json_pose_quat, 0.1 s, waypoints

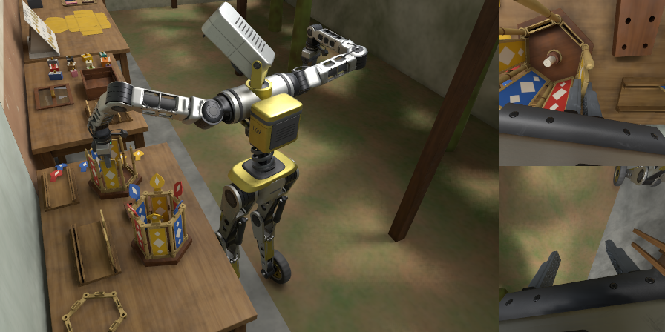R 282 -542 363, 0 0 -100, -24 97 0, 77. L 372 506 180, 0 -1 -100, -90 44 -1, 5. Base. Camera -952 873 1233, 59 -51 -63, -62 -78 5
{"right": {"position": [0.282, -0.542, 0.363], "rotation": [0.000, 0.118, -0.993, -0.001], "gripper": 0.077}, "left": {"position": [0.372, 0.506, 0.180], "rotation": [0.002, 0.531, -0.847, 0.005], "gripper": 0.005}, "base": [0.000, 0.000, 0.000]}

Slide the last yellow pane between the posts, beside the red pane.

{"right": {"position": [0.282, -0.542, 0.362], "rotation": [0.002, 0.119, -0.993, -0.001]}, "left": {"position": [0.372, 0.505, 0.170], "rotation": [0.003, 0.528, -0.849, 0.003], "gripper": 0.000}, "base": [0.000, 0.000, 0.001]}
